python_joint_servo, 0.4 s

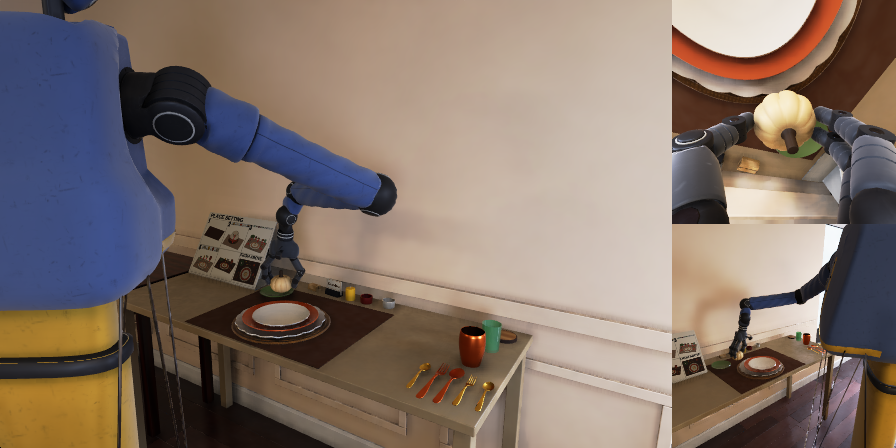R joints 43 57 -57 101 -72 -26 45, 718 -393 99, 19 11 -98, 25 96 15, 74, tips 0 -49 176, 15 47 178, -15 48 178. Torso joints 870. Base. Camera -981 -546 676, 98 -3 -21, -3 -100 0
arm.servo_j([0.753, 0.999, -0.997, 1.764, -1.253, -0.450, 0.786])
arm.gripper.move(0.074)
arm.move_thumb(0.000, -0.049, 0.176)
arm.move_index(0.015, 0.047, 0.178)
arm.move_middle(-0.015, 0.048, 0.178)
torso.move(0.870)
base.move(0.000, 0.000, 0.000)

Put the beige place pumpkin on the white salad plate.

arm.servo_j([0.634, 1.127, -0.987, 1.966, -1.187, -0.466, 0.854])
arm.gripper.move(0.060)
arm.move_thumb(0.000, -0.039, 0.175)
arm.move_index(0.015, 0.039, 0.177)
arm.move_middle(-0.015, 0.039, 0.177)
base.move(0.000, 0.000, 0.001)
